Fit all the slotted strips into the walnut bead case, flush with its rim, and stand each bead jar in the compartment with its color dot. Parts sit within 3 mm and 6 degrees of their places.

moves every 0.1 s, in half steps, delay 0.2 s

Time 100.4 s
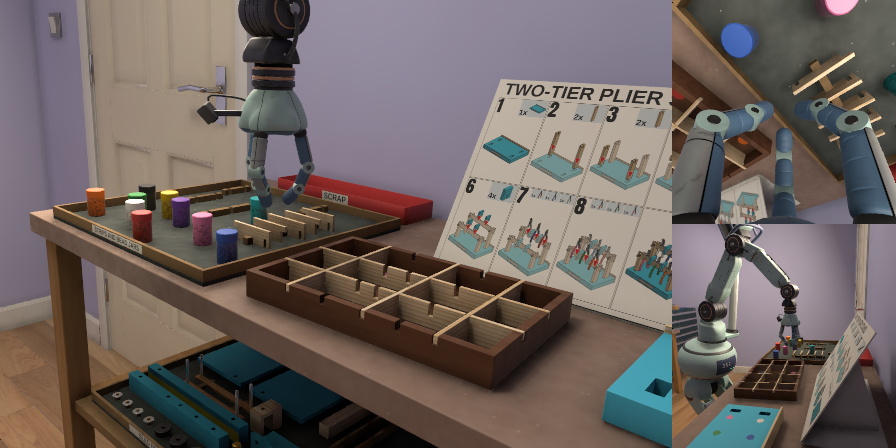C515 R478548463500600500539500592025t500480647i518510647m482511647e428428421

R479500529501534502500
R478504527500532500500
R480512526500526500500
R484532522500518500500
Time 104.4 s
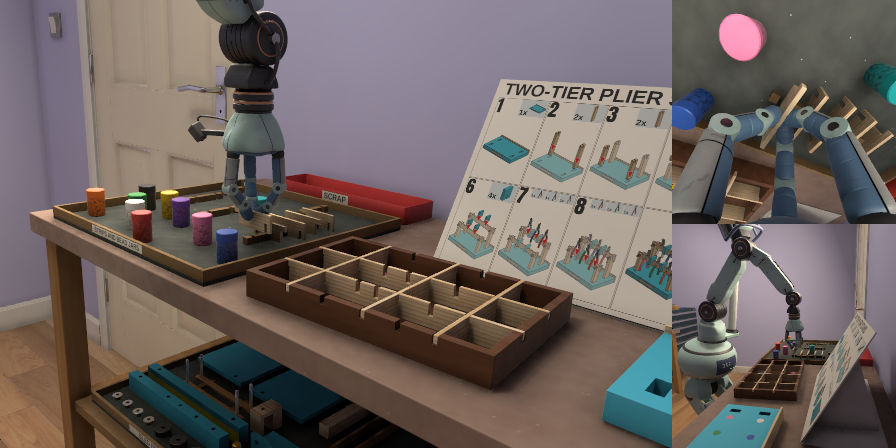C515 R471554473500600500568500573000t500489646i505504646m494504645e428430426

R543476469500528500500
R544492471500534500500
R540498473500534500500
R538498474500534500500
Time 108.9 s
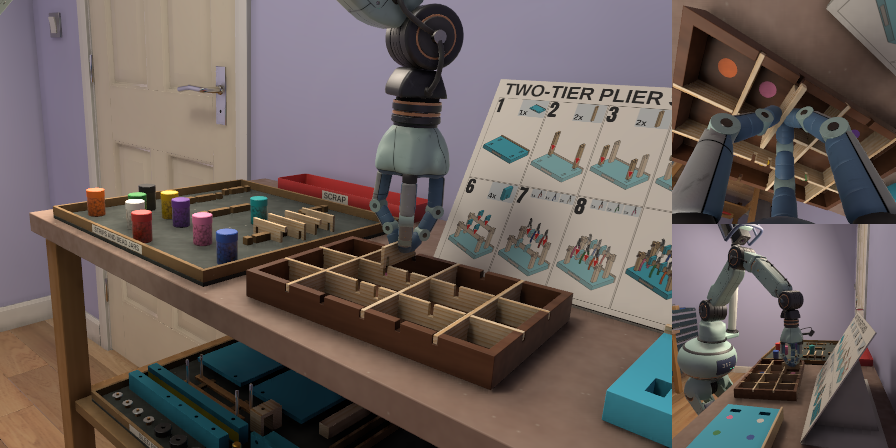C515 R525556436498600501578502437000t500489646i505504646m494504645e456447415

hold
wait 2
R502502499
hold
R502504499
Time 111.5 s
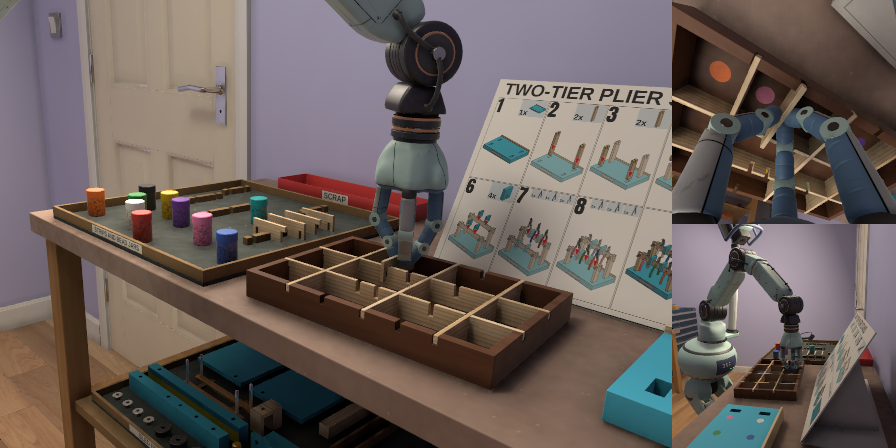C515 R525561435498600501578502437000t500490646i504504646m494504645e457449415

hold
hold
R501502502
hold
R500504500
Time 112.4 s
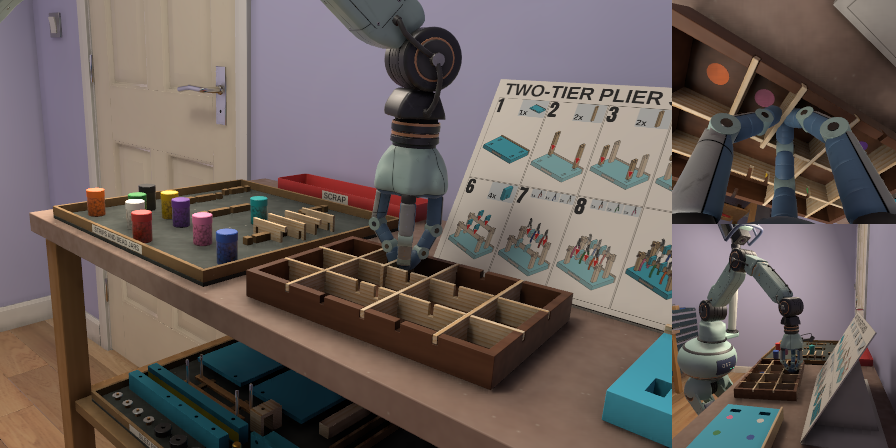C515 R525562435498600501578502437000t500490646i504504646m494504645e458450415

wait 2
Rt500512494i486491490m514491491
Rt500501500i499500500m501500500
Rt500498500i502501500m498501500
Rt500496500i503502500m497502500
Rt500497499
hold
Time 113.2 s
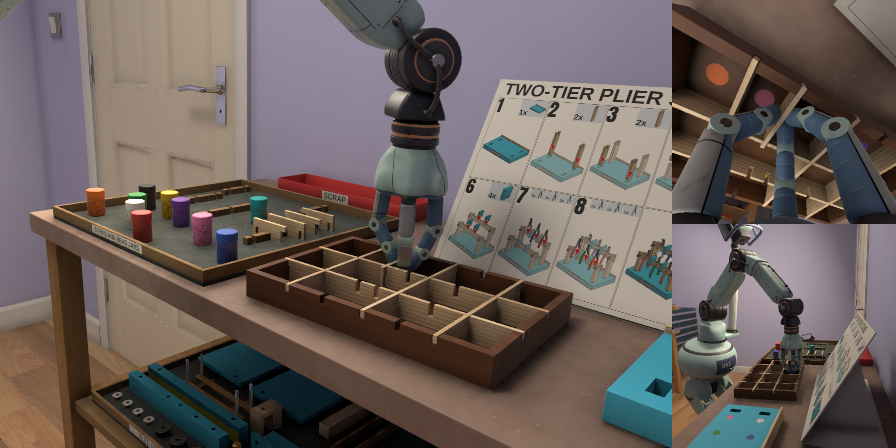C515 R525562435498600501578502437005t500487647i507506646m492506646e458450415

Rt500501500m499500500
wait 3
R500498500
R500496500
R500492500
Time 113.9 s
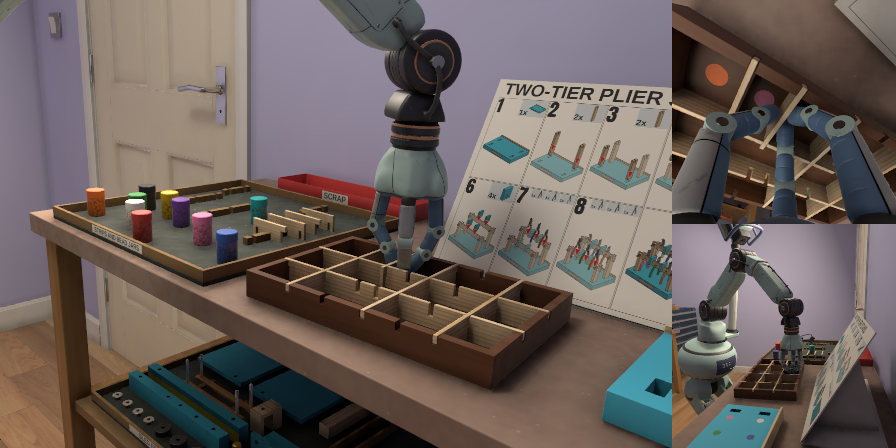C515 R525563435498600501578502437008t500486646i508507646m491507646e458450415

R500486500
R502480499
R502476499i503501500m499500500
R500480500t500499500i504501500m497501500
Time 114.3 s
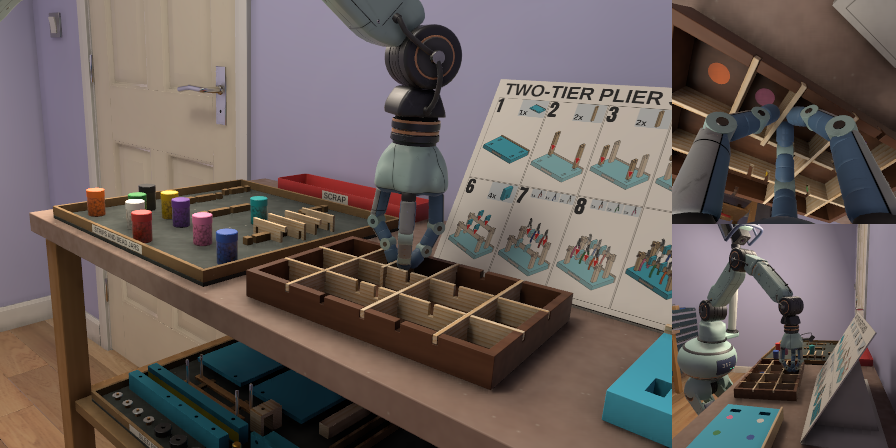C515 R525560435498600501578502437008t500486646i508507646m491507646e457449415

Ri504500500
Rm497501501
hold
Rt500499501i501500501
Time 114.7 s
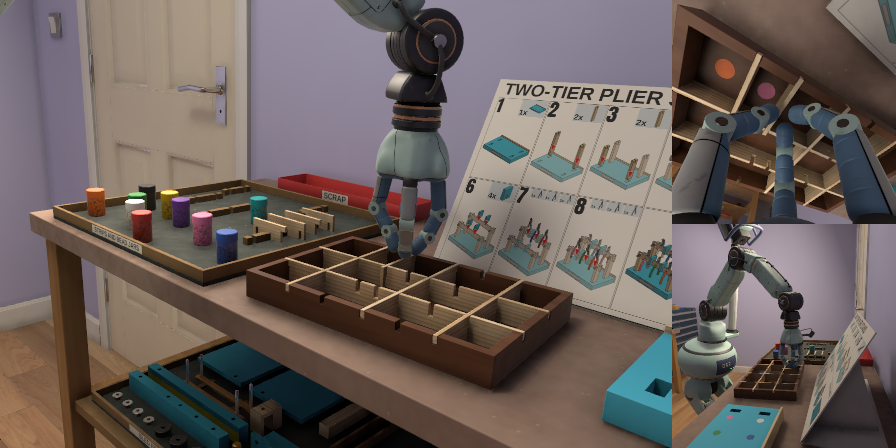C515 R525557435498600501578502437013t500485646i512507646m488508646e456447415

R497490504t500494500i505503500m495502500
R493474508499500498500i505503500
R485464514498496496500t500496500m496502500
R475462522498488496500
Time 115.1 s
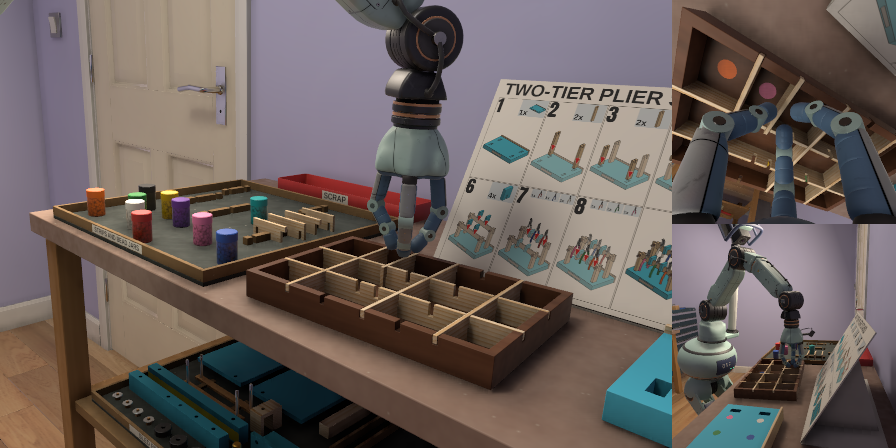C515 R524554436499600501578502437021t500481646i516509646m484509646e454446415

R471470526499480498500
R466484526500472500500
R465496529501468502500
R465500529501466502500
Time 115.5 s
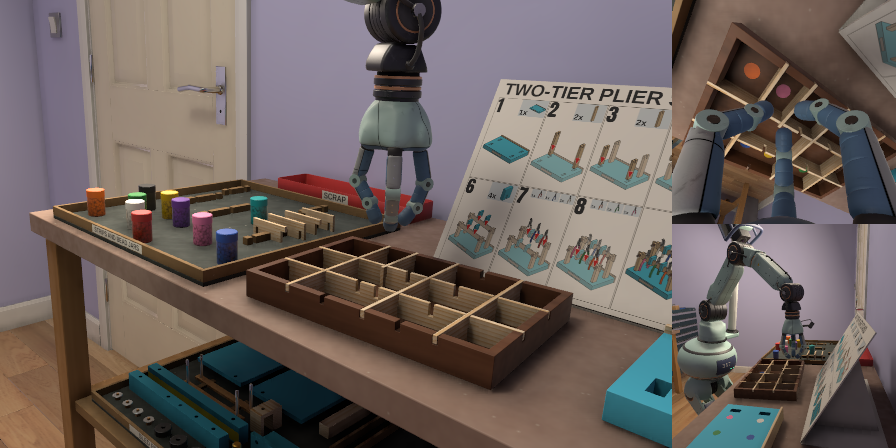C515 R518548441500600500586500449025t500479647i517510646m482510647e448440416

R464502530500466500500
R466500531500466500500
R467498532500468500500
R465500533500466500500
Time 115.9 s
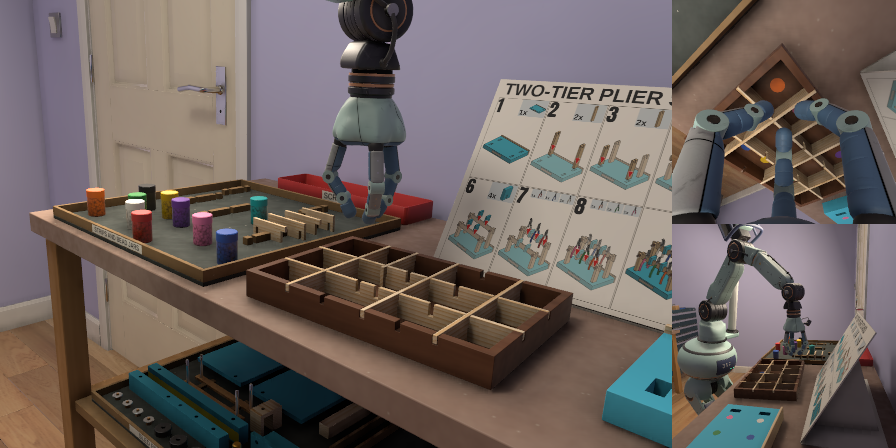C515 R511548448500600500596500473025t500479647i518510646m482510647e444438418

R467500532500466500500
R466498531501468502500
R466498531501468502500
R468500530500466500500
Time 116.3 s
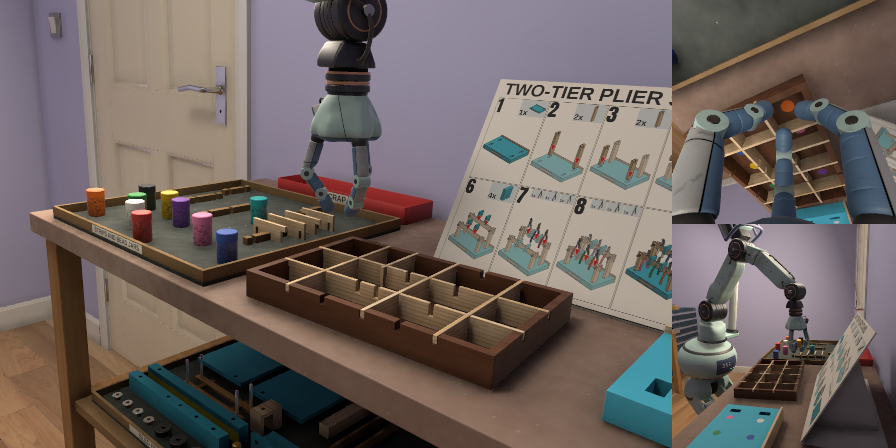C515 R503548455500600500600500498025t500479647i518510646m482510647e440436420

R468500530500466500500
R466500531500466500500
R466500531500468500500
R464498532500466500500
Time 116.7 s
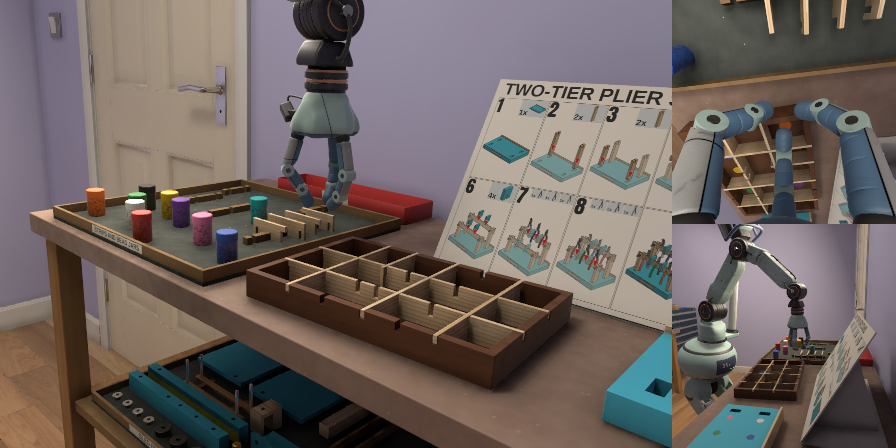C515 R496548462501600500597499524025t500479647i518510646m482510647e437434423

R464498532501466502500
R464500532499468503500
R466500531498468501500
R468498530500466500500
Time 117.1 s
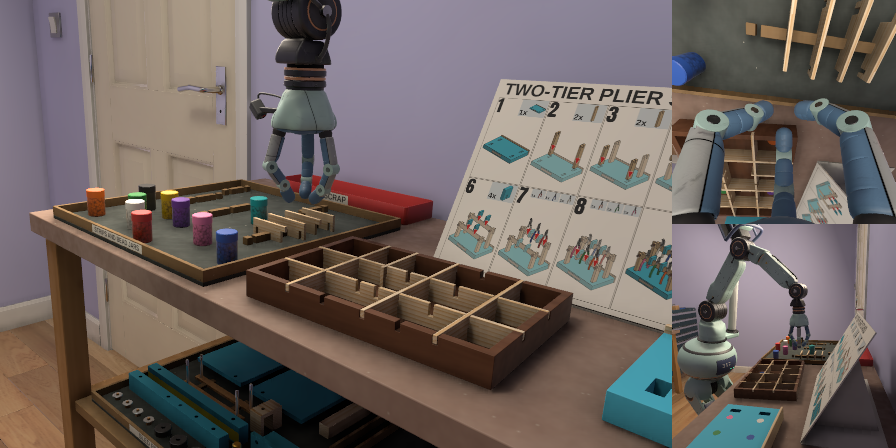C515 R488548469500600500588500548025t500479647i518510646m482510647e434433425

R468500530501466502500
R468502530501468502500
R472516528500474500500
R477536521500486500500
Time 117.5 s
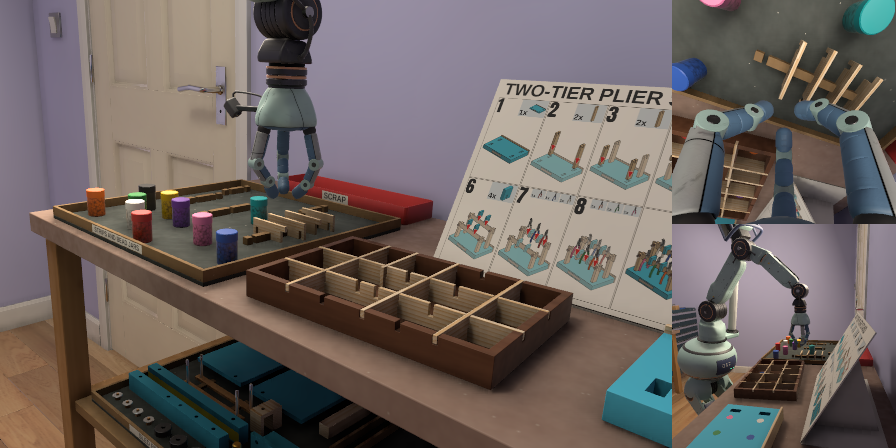C515 R481548476500600500573501569025t500479647i518510646m482510647e432433427

R484546513500494500500
R494542505
R498534501
R500526500
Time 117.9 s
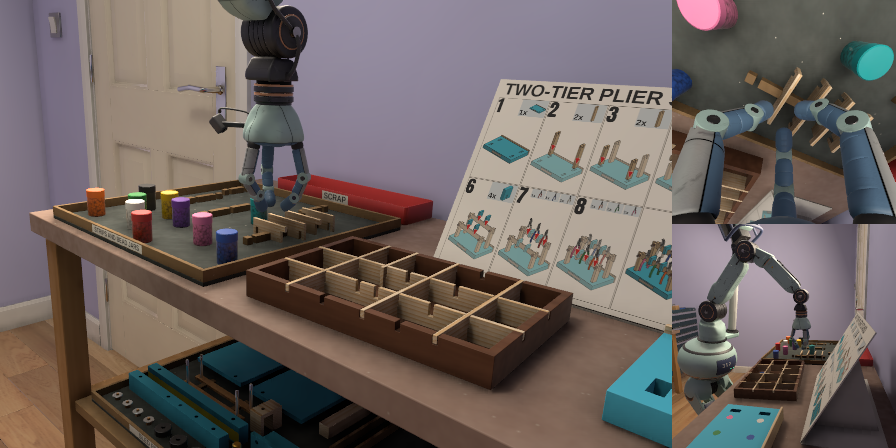C515 R478556479500600499568500573025t500479647i518510646m482510647e433436431

R502520499
R502516499
R500512500
R501508502
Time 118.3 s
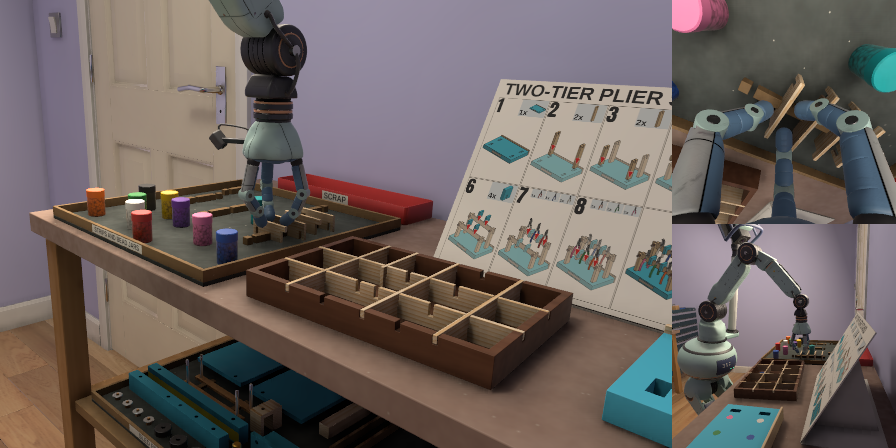C515 R478561479500600499568501573025t500479647i518510646m482510647e435438433

R500506500
hold
R500500500
hold
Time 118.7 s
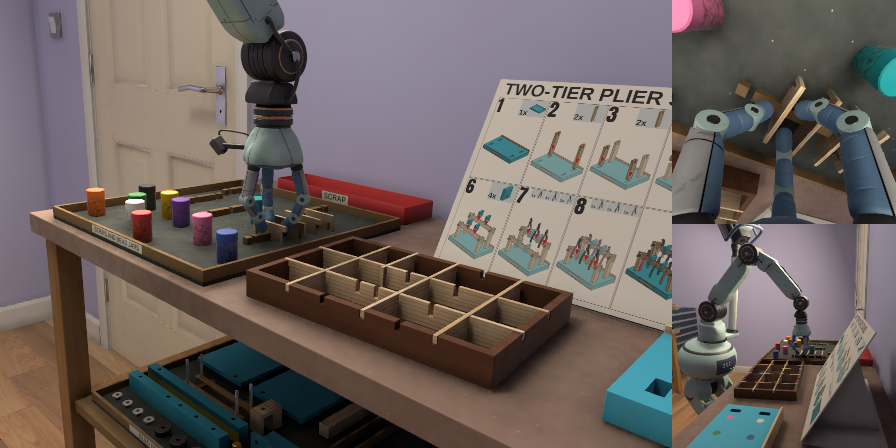C515 R478563479500600499568500573025t500479647i518510646m482510647e435439434

hold
Rt500505500i496498500m504498500
hold
Rt500505500i496498500m504498500
Rt500505500i496497500m504497500
Rt500505500i496497500m504497500
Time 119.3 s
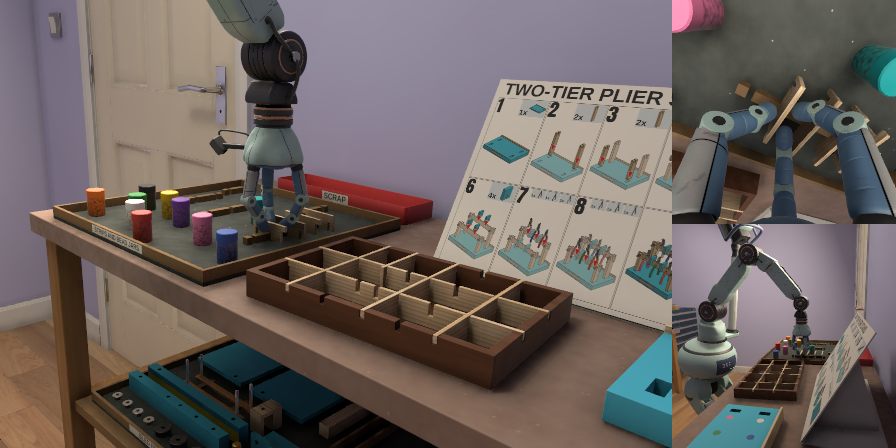C515 R478562479500600499568500573016t500484647i514509646m486508647e435439434

Rt500505500i496497500m504497500
Rt500501500i496497500m505497500
Ri495497500m500500499
Rt500500499i495497499m499500499
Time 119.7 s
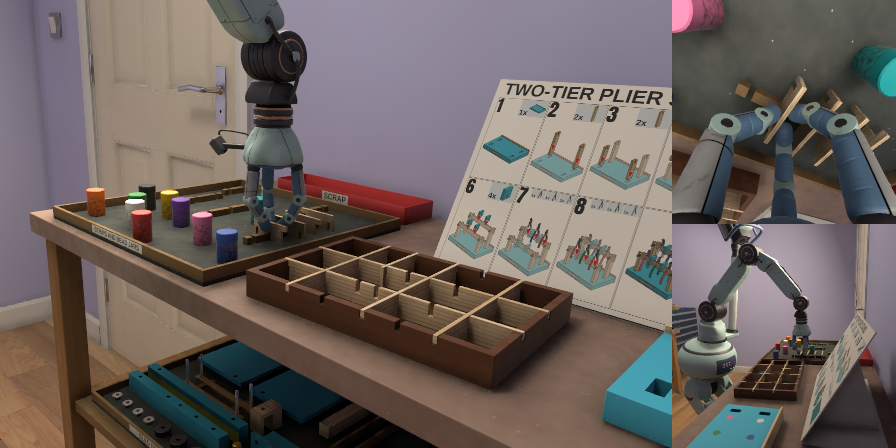C515 R478562479500600499568500573008t500488648i510506647m489506647e435439434

Ri494496499
Rt500511495i490493493m511493494
Rt500520489i481488485m522487486
Rt500526484i476484477m527484479
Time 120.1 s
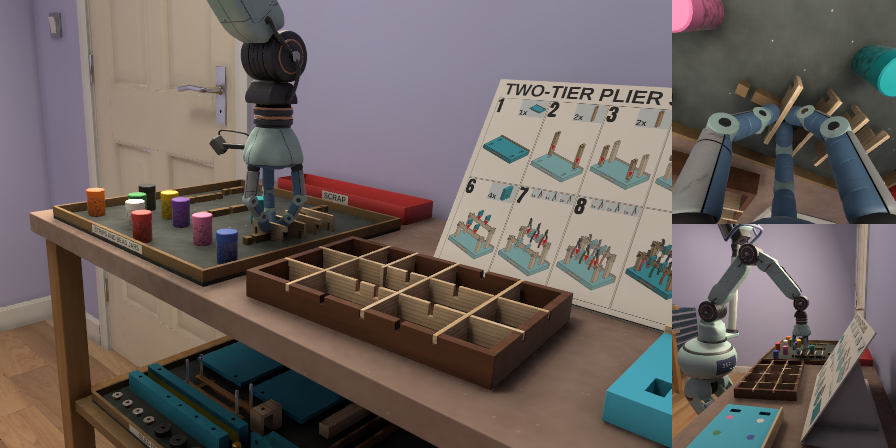C515 R478562479500600499568500573004t500487647i505504647m491506646e435439434

Rt500524485i477484479m525485480
Ri476484478
Rt500523486
hold
R500498500
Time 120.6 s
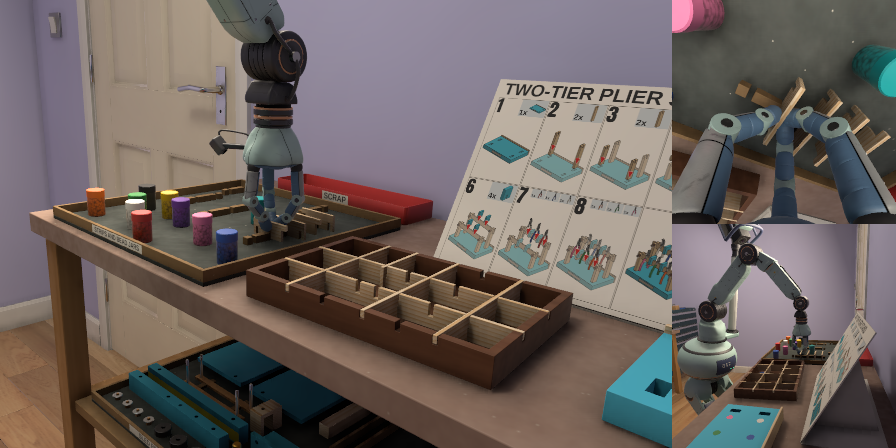C515 R478563479500600499568500573000t500489646i504504645m494504644e435439434

R500494500
R500488500
R500484500
R500474500
R499464503
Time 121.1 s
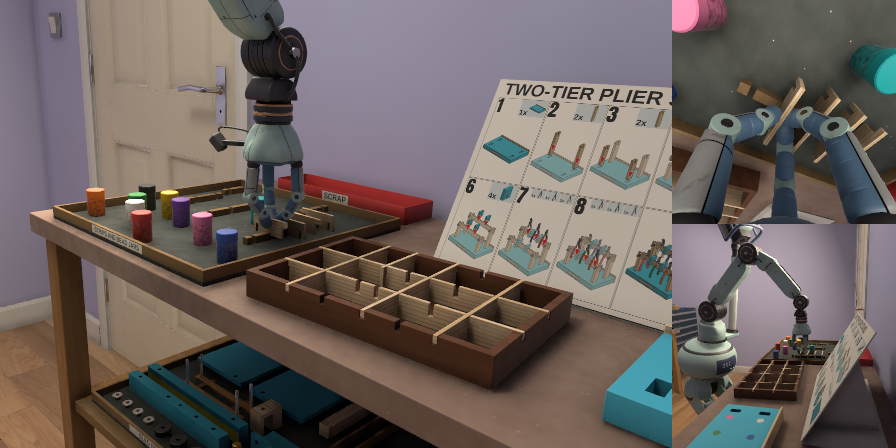C515 R478560479500600499568500573000t500489646i504504645m494505644e435438433

R504452494500502500500
R511442477500508500500
R518448460501516502500
R523468448501524502500
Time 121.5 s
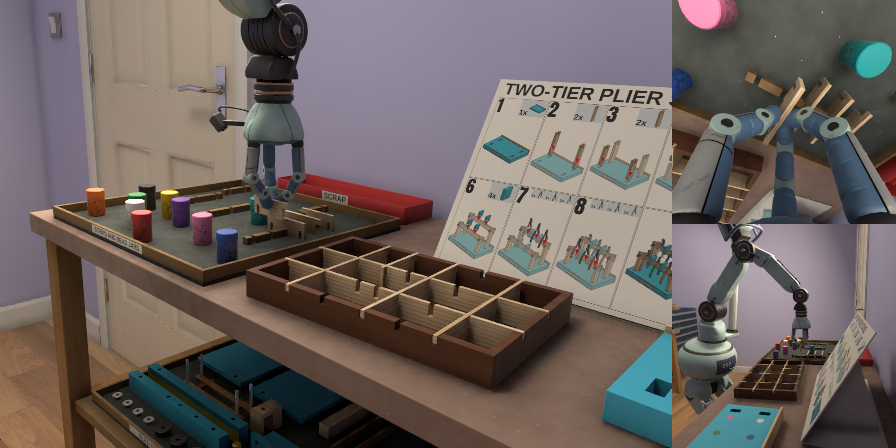C515 R479550477500600500570500571000t500489646i504504645m494505644e431433428

R525486447498530501500
R522496451498532501500
R518502452498532501500
R518502452498532501500
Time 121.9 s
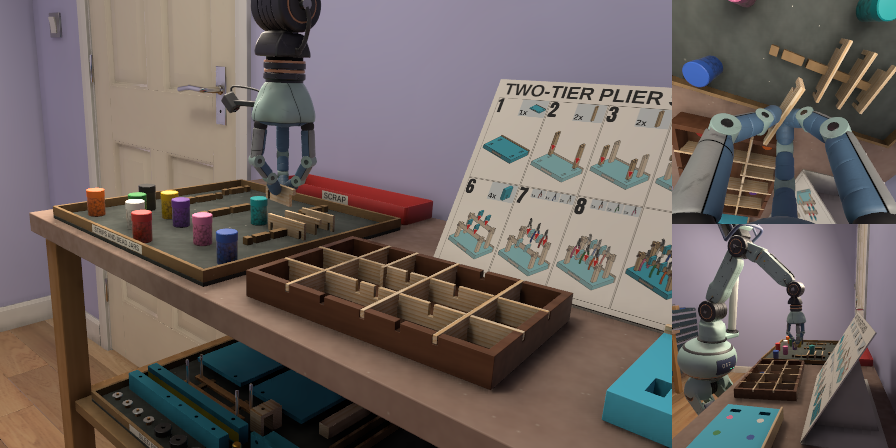C515 R483546466499600500583500555000t500489646i504504645m494505644e430430422

R518502452499532498500
R518502452499532498500
R520502452498534501500
R519502450498534501500
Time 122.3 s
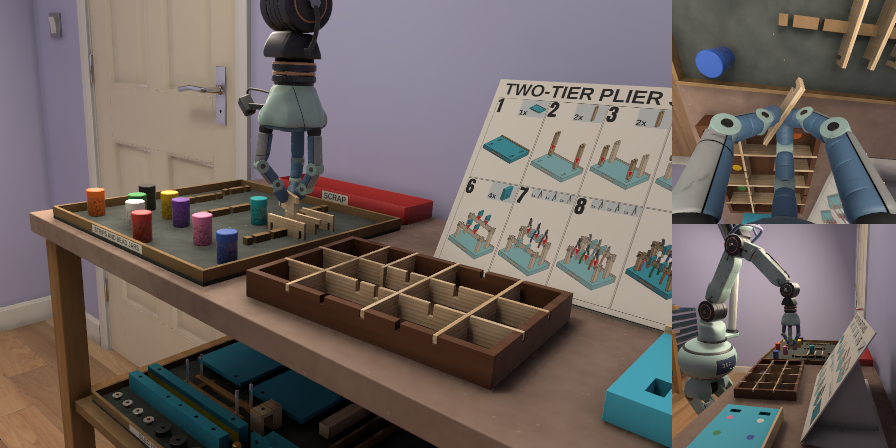C515 R487546455500600500594500533000t500489646i504504645m494505644e431429418

R520502452500532500500
R518500452500532500500
R518500452498532501500
R520502452498532501500
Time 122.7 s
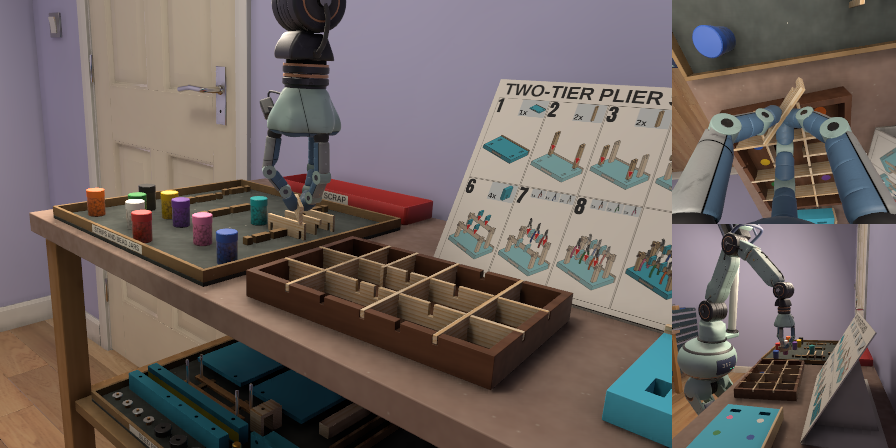C515 R492546444499600500600501508000t500489646i504504645m494505644e432428414

R519504450500532500500
R519502450499532498500
R521500449499534498500
R522500451500534500500
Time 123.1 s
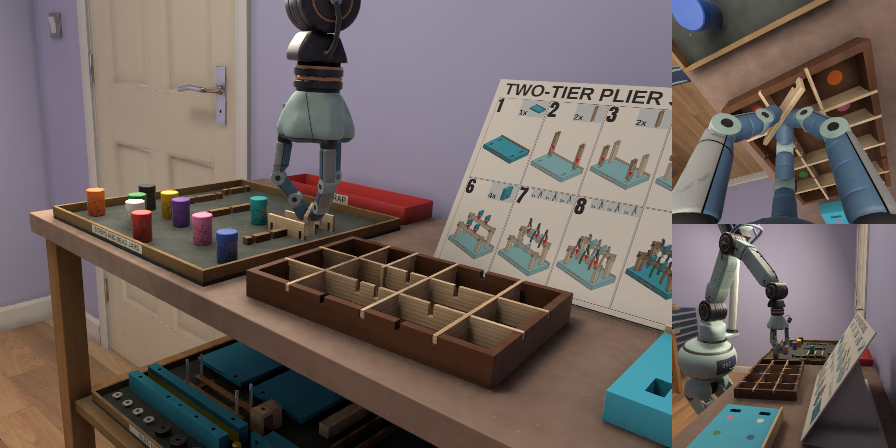C515 R496547433499600500599501483000t500489646i504504645m494505644e434428411

R522500451498532501500
R520500452498532501500
R518500452500532500500
R518500451500532500500
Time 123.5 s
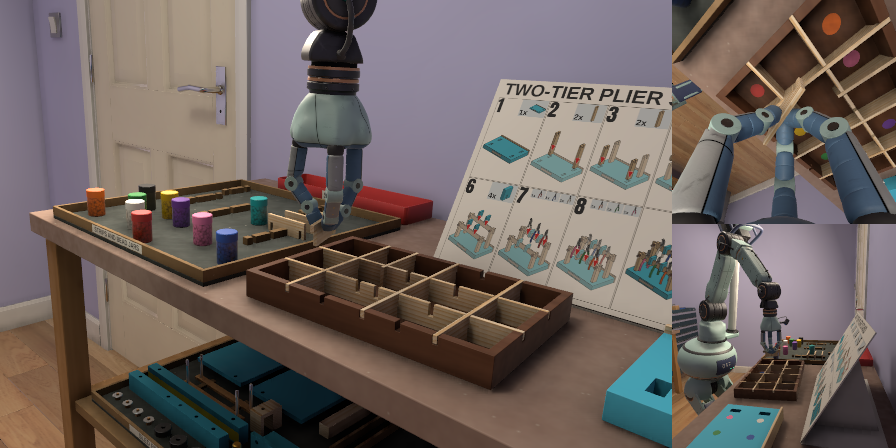C515 R500547422498600500591502459000t500489646i504504645m494505644e436429407

R518504451500530500500
R517510458500524500500
R515516468499516498500
R510522475497508499500
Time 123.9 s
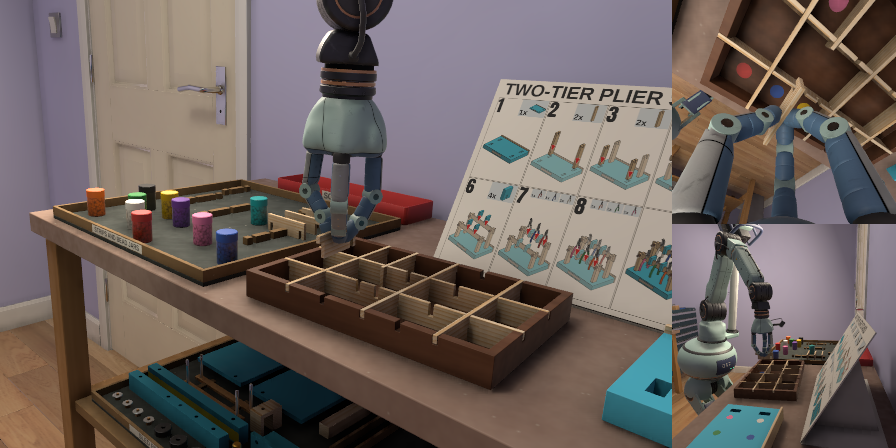C515 R504548412498600501580502440000t500489646i504504645m494505644e439430404

R505524484
R504520494500500500500
R500514500
R498510501
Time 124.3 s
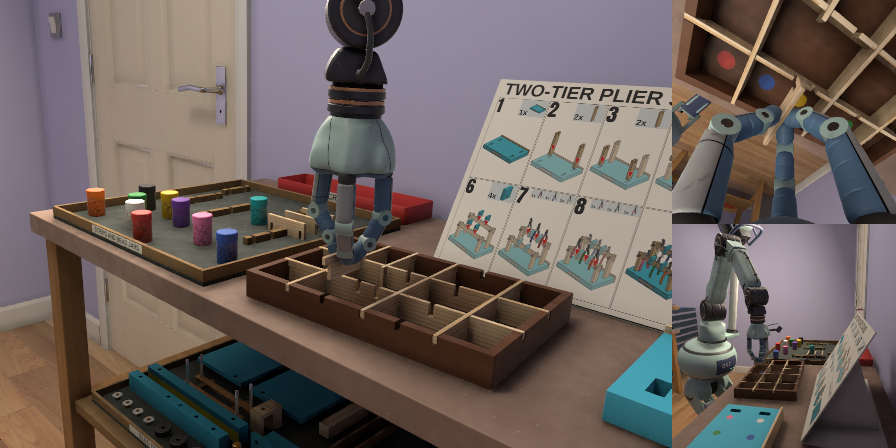C515 R506552408498600501578502437000t500489646i504504645m494505644e442432403

R498508501
R500506500
hold
hold
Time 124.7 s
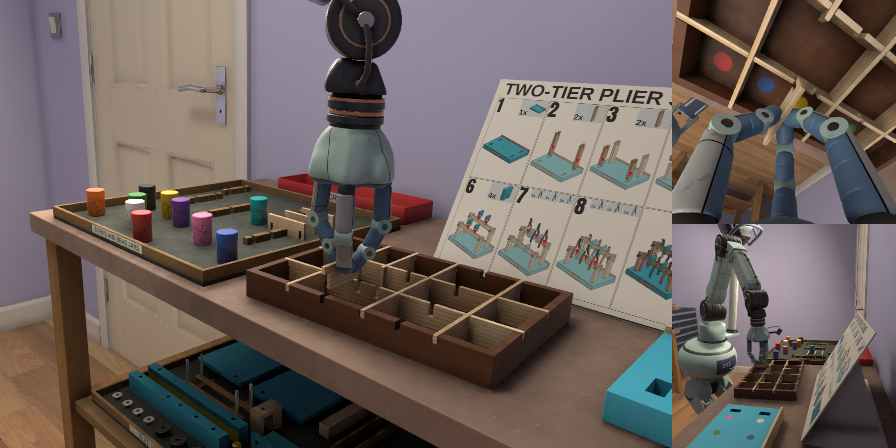C515 R506554408498600501578502437000t500489646i504504645m494505644e443433403

hold
R499502498501502502500
R499502498504504503500
R502504499
R500504500
R500504500
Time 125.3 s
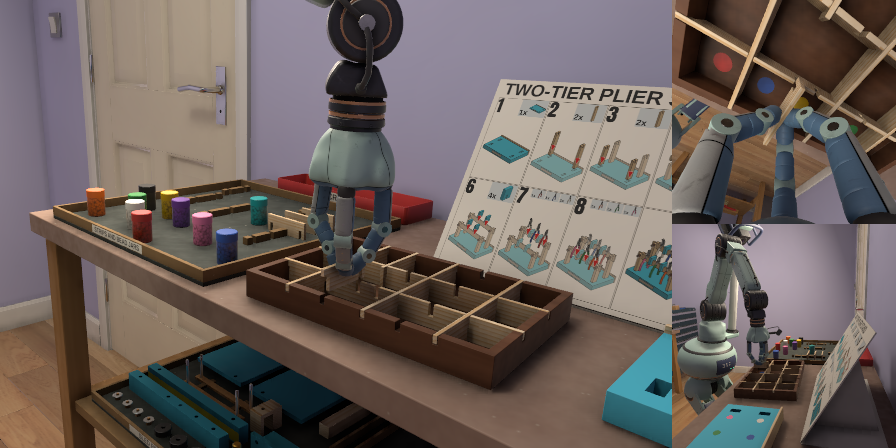C515 R506555408497600502577504436000t500489646i504504645m494505644e444433403

R500504500
R500506500
R500506500
R500506500
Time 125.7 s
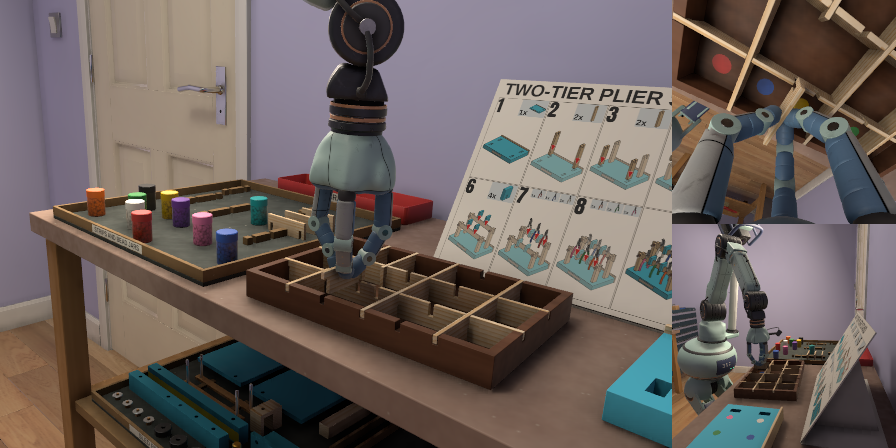C515 R506556408497600502577504436000t500489646i504504645m494505644e444434403

R500504500
R500504500
hold
R500502500
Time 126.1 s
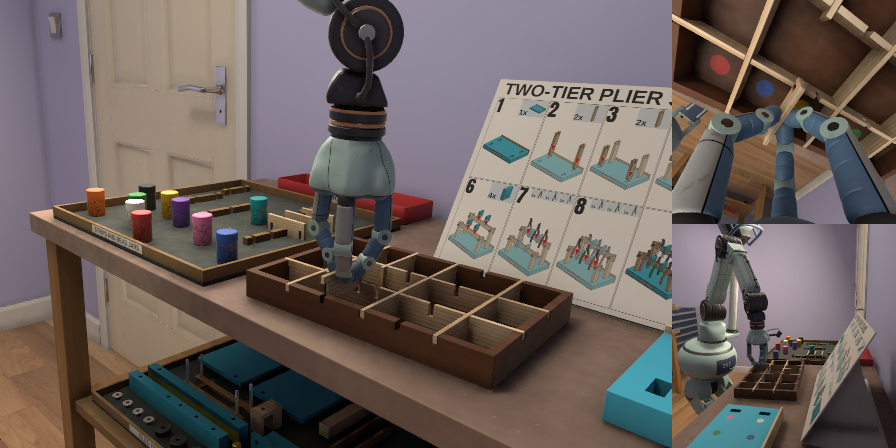C515 R506557408497600502577504436000t500489646i504504645m494505644e445434403

hold
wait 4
R500502500
R500504500
R500506500
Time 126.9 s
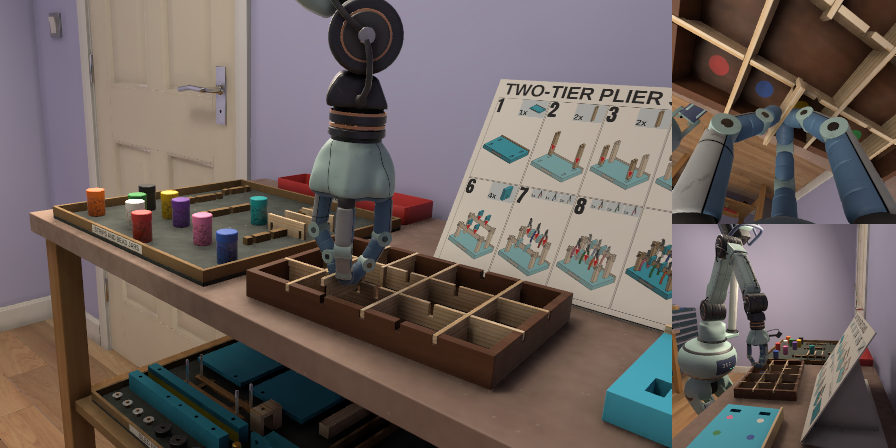C515 R506557408497600502577504436000t500489646i504504645m494505644e445434403

R500506500
R500506500
R500504500
R500504500
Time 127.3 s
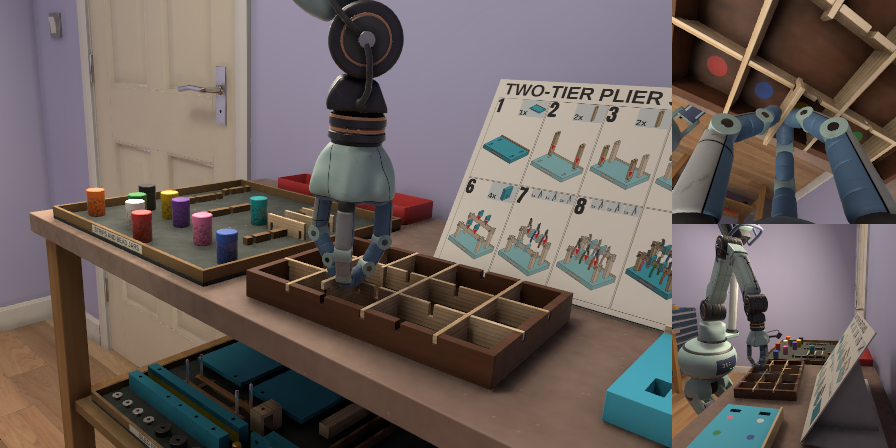C515 R506558408497600502577504436000t500489646i504504645m494505644e446435403

R500506500
R500508500
R500508500
R500506500
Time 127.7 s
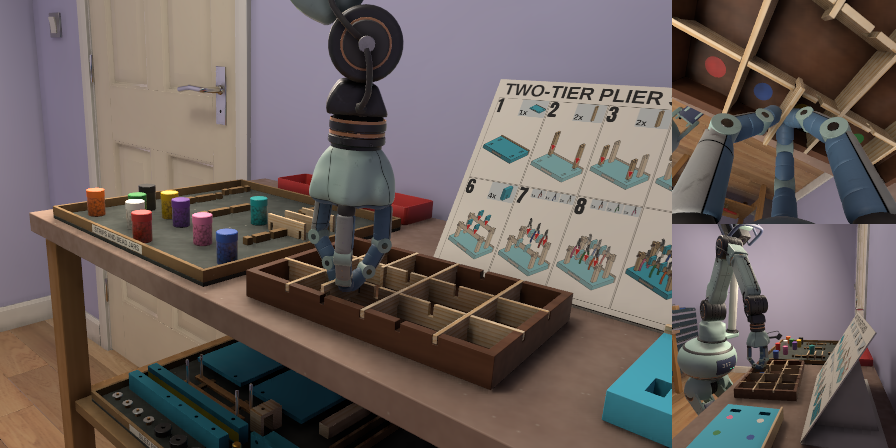C515 R506560408497600502577504436000t500489646i504504645m494505644e446435403

R500506500
hold
hold
hold
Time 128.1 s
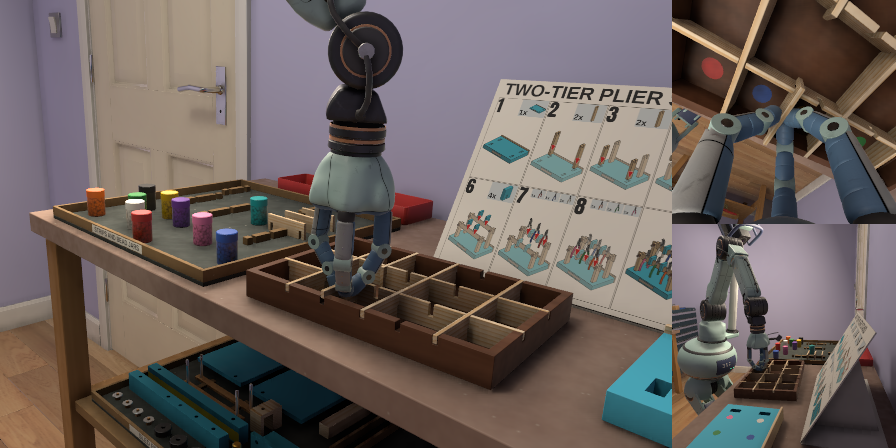C515 R506561408497600502577504436000t500489646i504504645m494505644e447436403

R500502500
R500504500
hold
R500502500
R499504498
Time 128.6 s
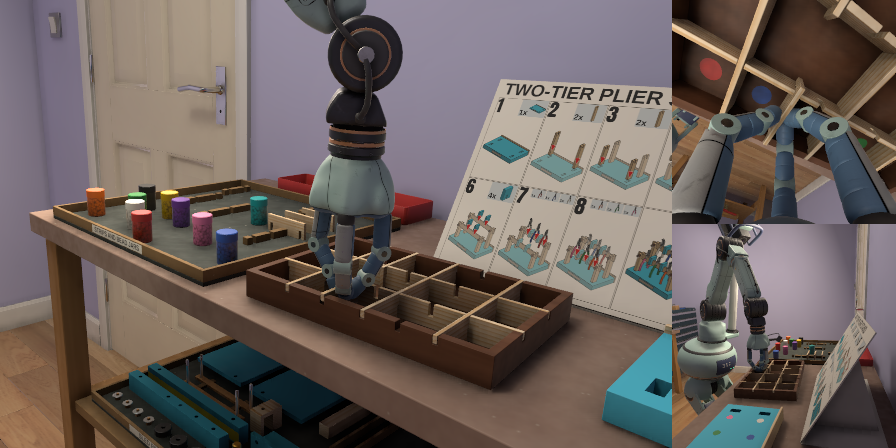C515 R506562408497600502577504436000t500489646i504504645m494505644e447436403

R499504498
R498504501
R498504501
hold
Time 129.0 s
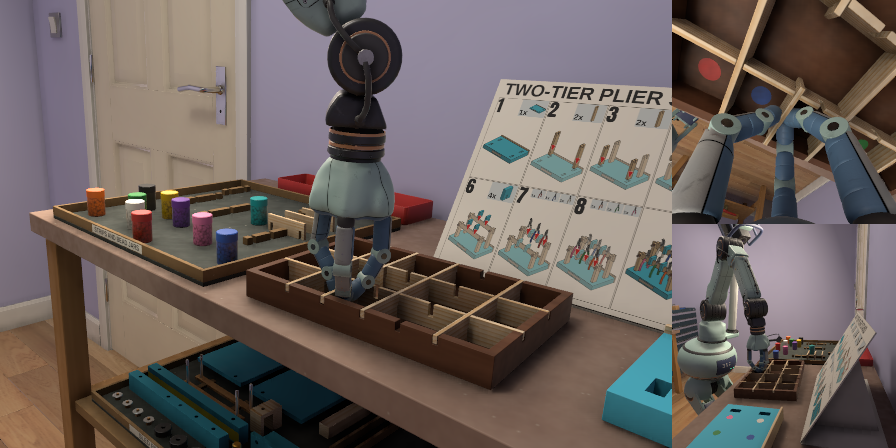C515 R505562408497600502577504436000t500489646i504504645m494505644e448436403

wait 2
Rt500512494i487491491m513492492
Rt500501500i499500500m501500500
Rt500498500i502501500m498501500
Rt500497500i502501500
Rt500498499m499500499
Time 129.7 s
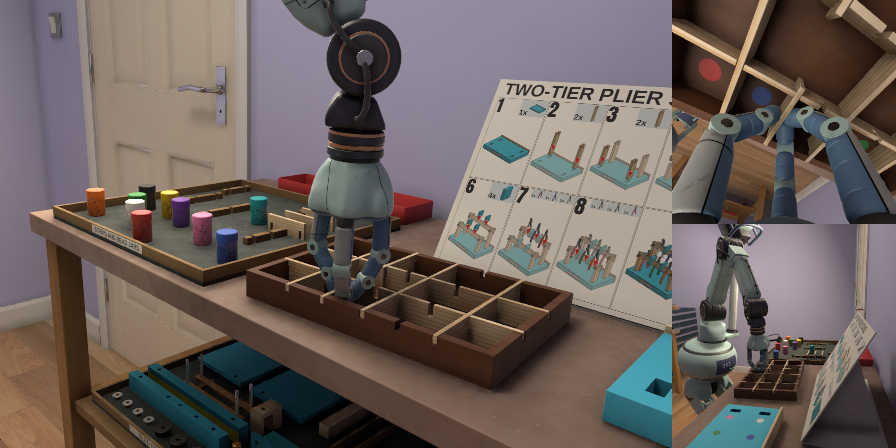C515 R505562408497600502577504436003t500488647i506506646m493506645e448436403

Ri501500499
hold
Rt500501500
hold
Rm498500500
